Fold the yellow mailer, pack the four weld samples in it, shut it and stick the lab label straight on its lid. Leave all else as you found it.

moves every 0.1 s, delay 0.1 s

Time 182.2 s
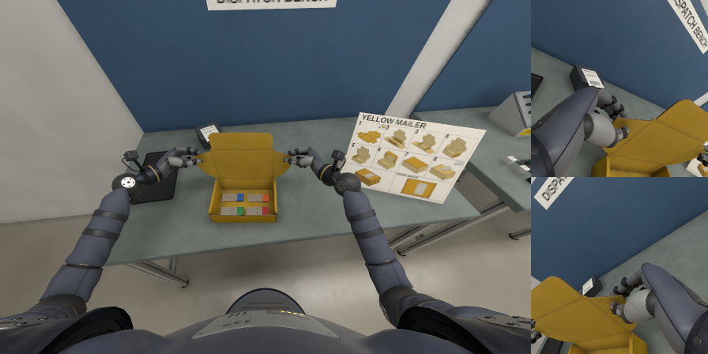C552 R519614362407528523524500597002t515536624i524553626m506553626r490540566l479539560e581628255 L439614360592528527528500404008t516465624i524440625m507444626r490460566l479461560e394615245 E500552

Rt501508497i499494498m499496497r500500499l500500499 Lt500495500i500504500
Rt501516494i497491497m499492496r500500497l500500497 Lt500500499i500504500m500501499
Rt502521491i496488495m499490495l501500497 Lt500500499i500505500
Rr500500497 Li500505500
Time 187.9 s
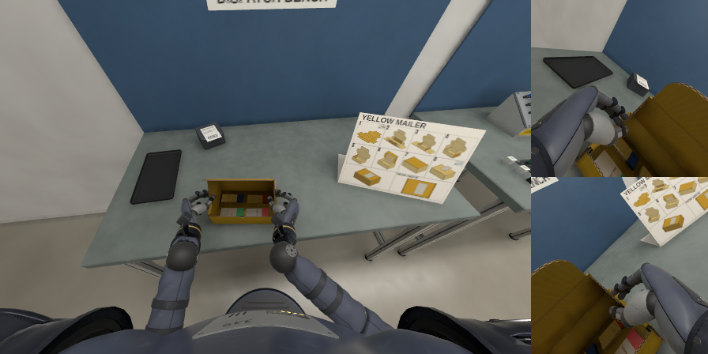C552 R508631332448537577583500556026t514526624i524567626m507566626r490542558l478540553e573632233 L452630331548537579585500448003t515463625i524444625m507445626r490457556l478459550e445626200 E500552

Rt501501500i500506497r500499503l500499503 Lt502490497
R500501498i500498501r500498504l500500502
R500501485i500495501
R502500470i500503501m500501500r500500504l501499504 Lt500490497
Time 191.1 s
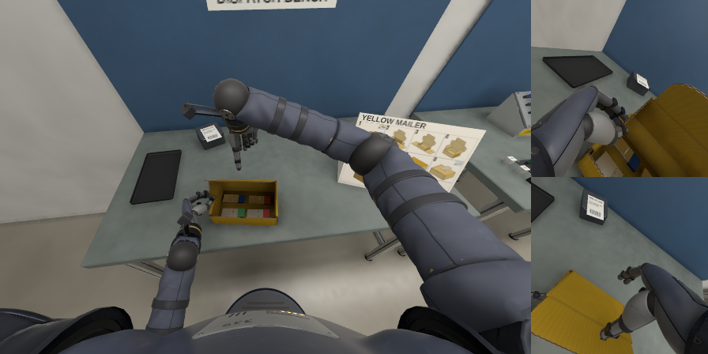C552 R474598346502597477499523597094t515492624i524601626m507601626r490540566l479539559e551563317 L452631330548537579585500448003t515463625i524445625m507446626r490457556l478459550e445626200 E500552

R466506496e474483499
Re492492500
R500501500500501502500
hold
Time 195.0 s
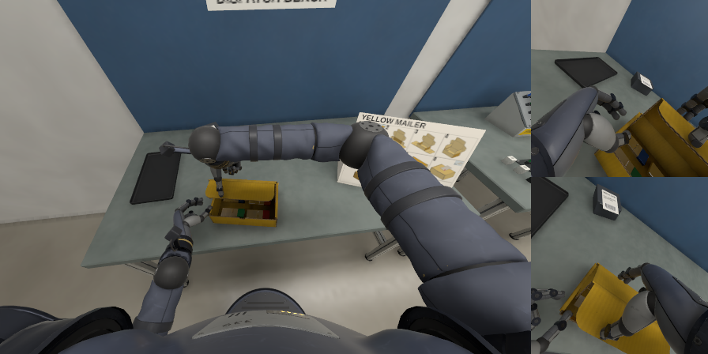C552 R467612334499598482503518598092t516494624i524601626m507601626r490540566l479539559e548560318 L444630320549537579585500447028t515475624i524432625m506431625r490460566l479461559e429619191 E500552

L467498510499512502500t500503500m500497500l500500501e420479517
L478499515498516503500t500505500i500495500m500495500e423474526
Rt500500499 L488501515498517503500t500503500i500498500m500497500e431470532
Rt500501500 L493501515498517503500t500506500i500494500m500494500
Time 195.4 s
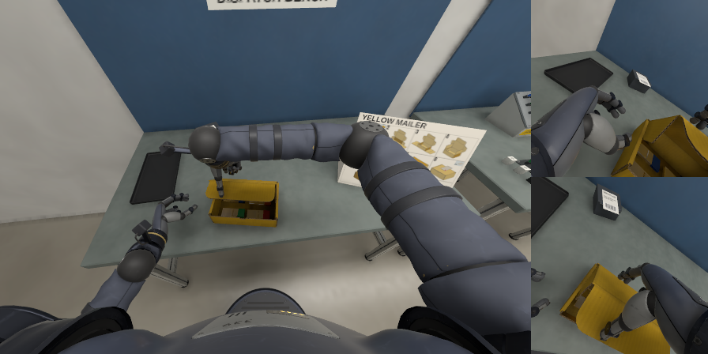C552 R467612333499598482503518598093t515493625i524601626m507601626r490540566l479539559e549560317 L435630325564541565571501430038t515480624i524426626m507426625r490459566l479461559e397608200 E500552

Rt501500500 L495501515498518504500t500503500i500498500m500498500
Rt500500501 L495502516498518504500t500507500i500493500m500494500
L495503516498518503500t500503500i500498500m500498500
L496502515498518503500t500507500i500493500m500493500
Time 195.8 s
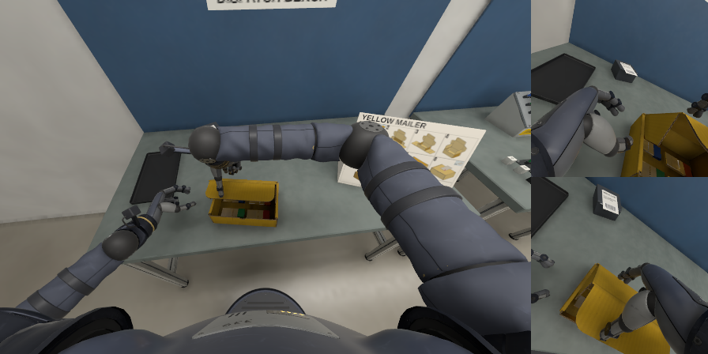C552 R467612333499598482503518598094t515493624i524601626m507601626r490540566l479539559e549560317 L433631331577546544549502413050t515485624i524421626m507421625r490459566l479461559e375592218 E500552

L497501515498518504500t500502500i500498500m500498500
L498501513498515504500t500507500i500493500m500493500
Rt500499500 L498502511499512503500
L499502509499511502500t500505500
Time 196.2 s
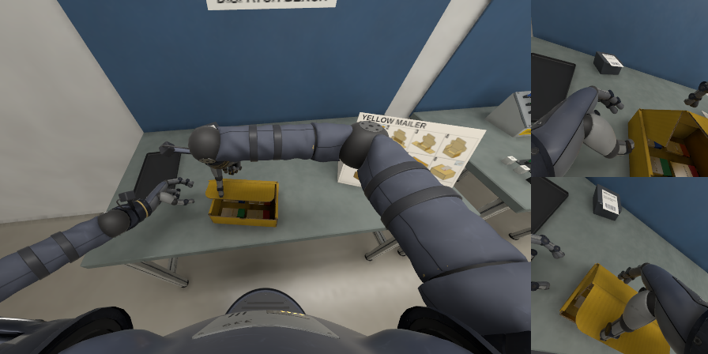C552 R467612333499598482503518598094t515492624i524601626m507601626r490540566l479539559e549560317 L432632336583551525528502404062t515492624i524414626m507414625r490459566l479461559e366576236 E500552

L499502509499511502500t500505500i500495500m500495500e498485526
L500503511500512503500t500504500e501493523
L502504511499513503500t500501500i500499500m500498500
L504504513499515503500t500505500i500496500m500496500
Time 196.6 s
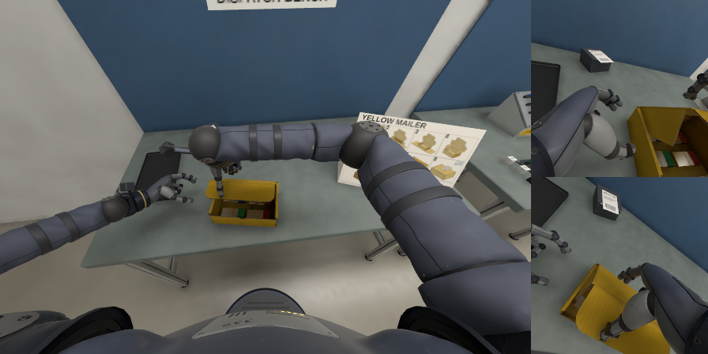C552 R467612334499598482503518598094t515492624i524601626m507601626r490540566l479539559e549560318 L432633340584554509510501400071t515496624i524410626m507410625r490459566l479461559e366571248 E500552

Rt500500499 L506506515500517504500t500502500i500498500m500498500
L509507516500517505500t500507500i500493500m500494500
L512508517501518504500t500502500i500498500m500498500
L514509517501518504500t500507500i500493500m500493500
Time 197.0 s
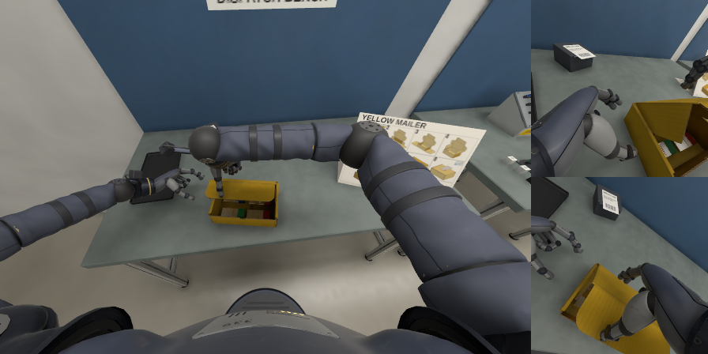C552 R467612333499598482503518598094t515492623i524601626m507601626r490540566l479539559e549560318 L435637346580559487483501401082t515502624i524404626m507405625r490459566l479461559e371575261 E500552

L515510517501518504500t500502500i500498500m500497500
Rt501501501 L515509518502518504500t500507499i500494499m500492499
L515510517502518504500t500503500i500498500m500497500
L517510516501517504500t501507499i500493499m500493500
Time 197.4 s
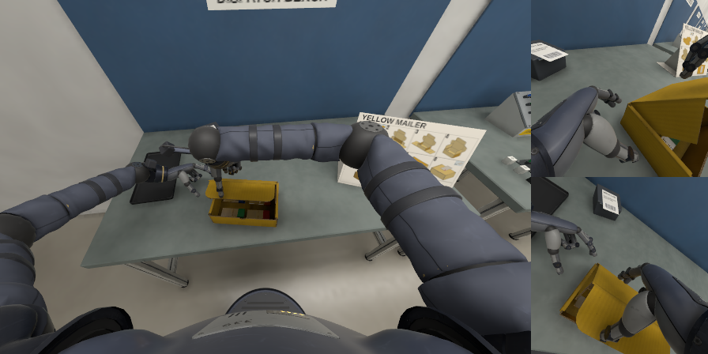C552 R467612333499598482503518598095t515492624i524601626m507601626r490540566l479539559e549560317 L441642353570563467456501410095t514508624i524398625m507398625r490459566l479461559e382581278 E500552

L520511513501517504500
Rt500502501 L525511505501516503500
L529511496501513502500t500501500
L526509490501509501500
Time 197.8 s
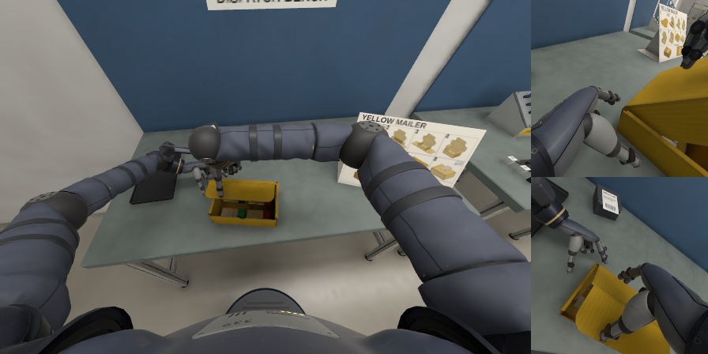C552 R467612333499598482503518598095t515492624i524601626m507601626r490540566l479539559e548560317 L451647355558567452436500423096t515512623i524396625m507394625r490459566l479461559e394584290 E500552

L519507488500506500500
L511504491
hold
hold
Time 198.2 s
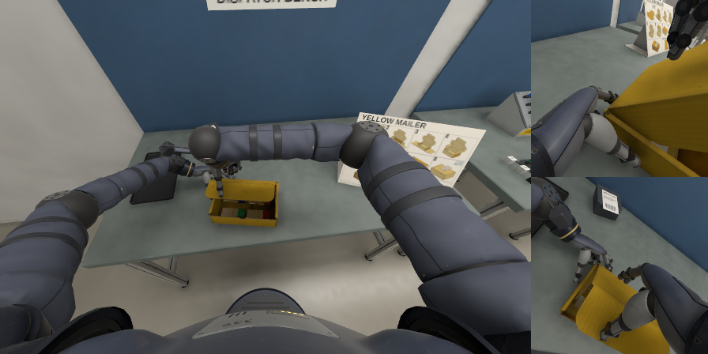C552 R467612333499598482503518598094t515493624i524601626m507601626r490540566l479539559e548560318 L456649352555567449432500427096t515512623i524396625m507394625r490459566l479461560e396585290 E500552

R499505491504502500500t500502500i500499500m500499500 L500500499500501500500
R498510482508504499500t500504500i500496500m500496500 L500500497
R498514480512503499500
R499516483515501499500t501503501i500499500m500498500e490512497
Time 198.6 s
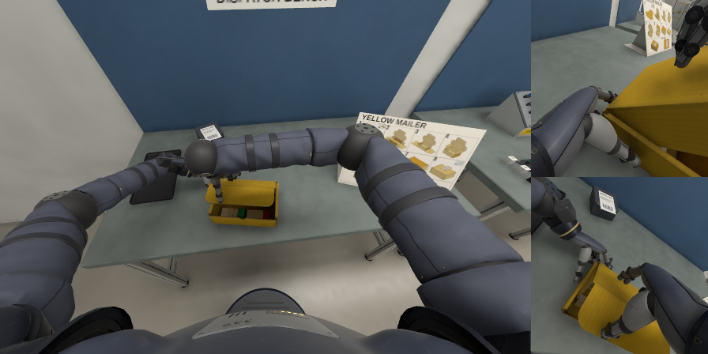C552 R467615328499600493506507600087t514496625i524597626m507598626r490540566l479539559e546561317 L456649351554567449432500427096t515512623i524395625m507394625r490459566l479461560e395585290 E500552

R499518489517500498500t501508501i500497500m500496500r500500497l500500498e489520495
R500520496518500498500t501503500r500500501l500500501e490524494
R500520503519500499500m500496500r500500501l500500501e492524493
R500518508519500499500t501506500i500494500m500494500e493523493
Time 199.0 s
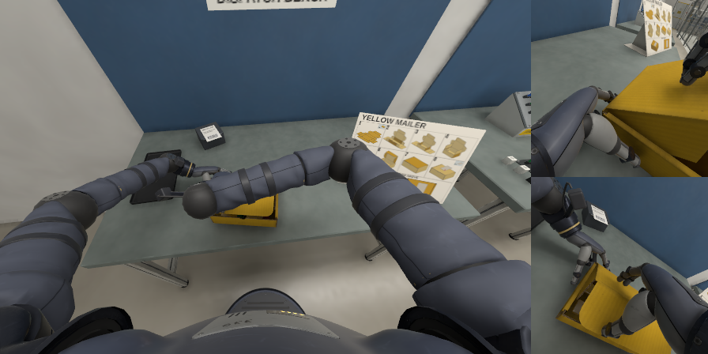C552 R467623327501598519506481598084t514495624i524594626m507594626r490540566l479539560e542571315 L456649351554567449432500427096t515512623i523395624m507394625r490459566l479461559e395585290 E500552

R501515511519500498500t501513501i500490500m500488500e494521493
R501512511517500498500t501514501i500490500e495519493
R501507508511501499500t501501501i500497500m500495500e497512495
Rt501498500i500497500m500498500 Li501500500
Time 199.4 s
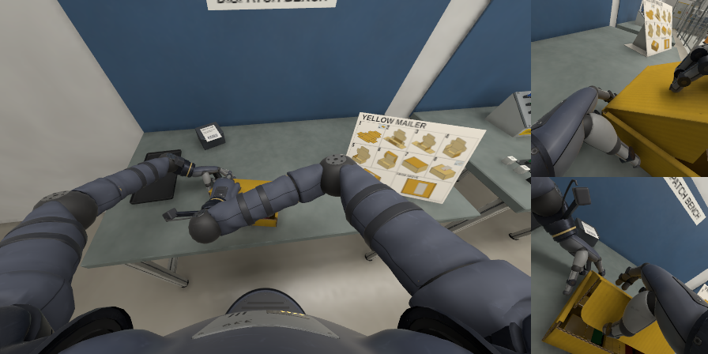C552 R467628331502592540506460591068t514500624i524584626m506583626r490540566l479539560e540578312 L456649351554567449432500427096t515512623i523394624m507394625r490459566l479461559e395585290 E500552

Rt501505500i500500499m500498499l500500499 L500500499
R501501502501500500500t501511500i500498499m500497499r500500498l500500497
Rt501511501r500500497
R501501503t501511501i500498500m500497500l501500497 Li501501500
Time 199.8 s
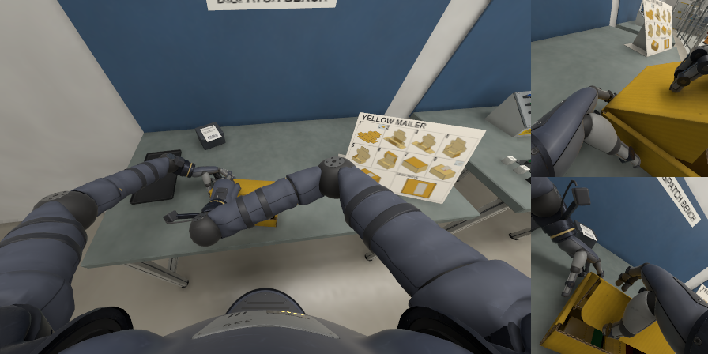C552 R467628331502591541506459591066t514501624i524583625m506580625r490540564l479539557e540578312 L456649351554567449432500427096t515512623i523393624m507394625r490459566l479461559e395585290 E500552

Rt501511500i500498500m500497500r500500497l501501498
Rr500500497l501501498
Rt501508500l500500498 Li502501500
Rm500498500r500501498l500500498
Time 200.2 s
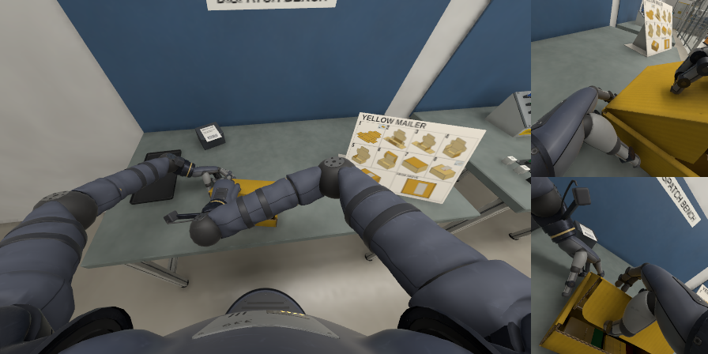C552 R467628331502591541506459591060t515505624i524581625m506579625r490540560l479540554e540578312 L456649351555567449432500427096t515512623i523394624m507394625r490459566l479461560e395585290 E500552

R501501502l500501498 Li502501500
R500506497r500501499e501509497
R500512492501500500500r499501499e501520492
R500517491503499500500t501508500i500497500m500494499e501525489
R500518492503500499500t500508500i500496500m500492499e501525488
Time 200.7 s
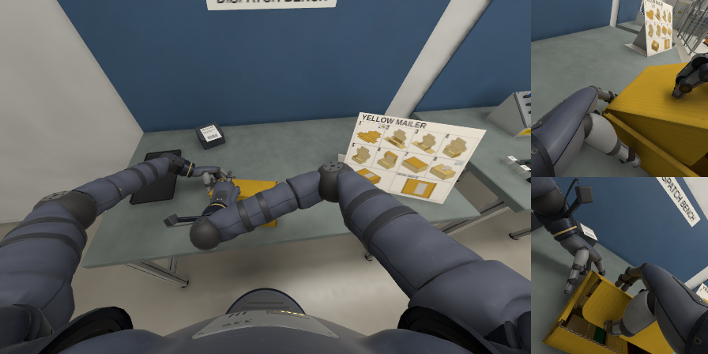C552 R467631328502590543505457590060t515506624i524581625m506580625r490542559l479541553e540585309 L456649351555567449432500427096t515512623i524396625m507394625r490459566l479461560e395585290 E500552

R500513495497500500500e505522490
R500507498490500501500e510518492 Li501498499
R501504500486500501500t501507500m500496499e511516493
R501503500484500501500m500497500e510515493
